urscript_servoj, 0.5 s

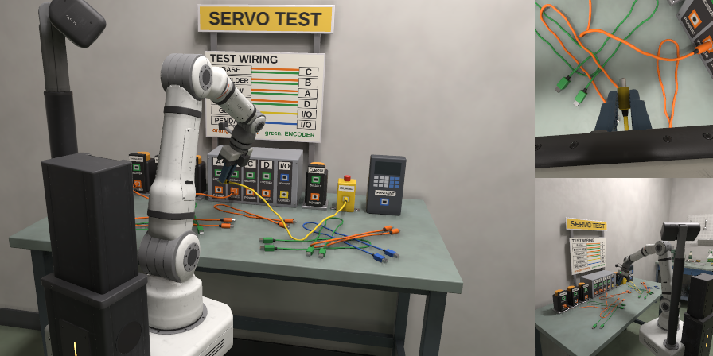R joints -6 8 110 31 61 -95, 501 150 157, 3 45 -89, 100 -7 0, 14. Torso joints 386. Base. Camera -670 -654 557, 84 47 -27, 49 -87 2
servoj([-0.1118, 0.1395, 1.9228, 0.5408, 1.0565, -1.6504])
rq_move(222)
set_torso([0.386])
set_base([0.000, 0.000, 0.0000])

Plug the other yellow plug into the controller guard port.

servoj([0.0994, 0.1517, 1.8582, 0.5236, 0.9470, -1.3342])
rq_move(255)
set_base([0.000, 0.000, 0.0001])
